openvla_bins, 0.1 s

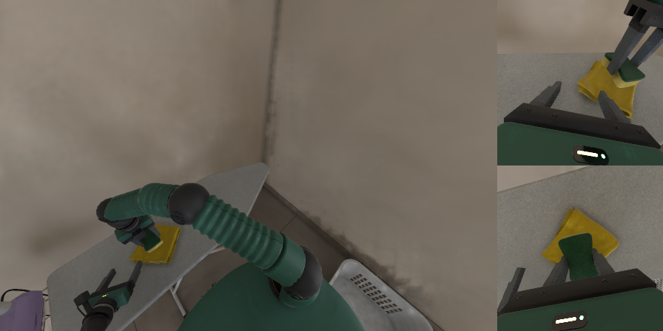R -415 306 708, 0 66 75, 73 -51 45, 52. L -479 406 658, -25 -22 95, 95 -22 20, 85. Base. Head -43 49. Camera 841, 0 -66 -75

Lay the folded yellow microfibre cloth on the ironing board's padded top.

128 128 128 128 128 128 117 128 128 128 128 128 128 198 128 128 128 128 128
